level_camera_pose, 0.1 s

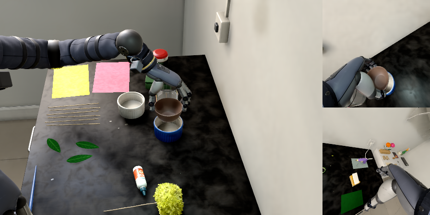R -205 468 282, 0 100 0, 78 0 -63, 96, tips 15 -12 123, 21 106 124, 4 106 125, -13 107 122, -28 104 102. L 23 711 824, 1 98 -18, -100 0 -5, 77, tips 15 -1 124, 21 -93 125, 4 -94 125, -12 -89 121, -28 -90 109. Camera 1569, 0 65 76, 100 0 0
R449617321500600500578500437096t500500500i500500500m500500500r500500500l500500500 L506678456501598482400500495077t500500500i500500500m500500500r500500500l500500500

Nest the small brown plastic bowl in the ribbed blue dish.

L506681455501598483400500495063t500487501i500506501m500503500r500502500
